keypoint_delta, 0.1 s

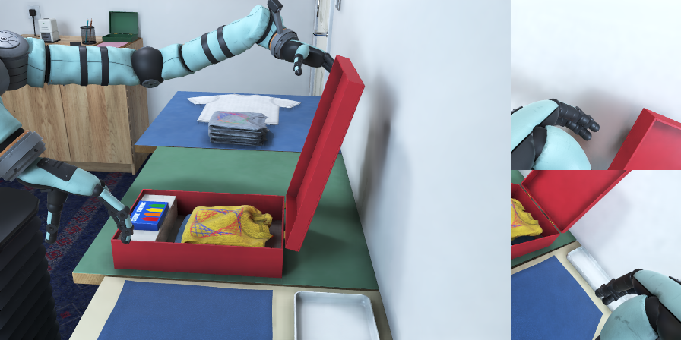R -207 332 522, 8 100 0, 100 -8 2, 81, tips 13 -9 104, 18 88 105, 3 89 105. L 126 210 909, 6 33 -94, -97 -20 -14, 68, tips 13 1 105, 18 -80 105, 3 -79 105. Base. Camera 512, 1 41 91, 100 -2 0

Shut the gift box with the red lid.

R500500500500500500500500500t500500500i500500500m500500500 L515503497503481494511485497t500500500i500499500m500500500 B500500500
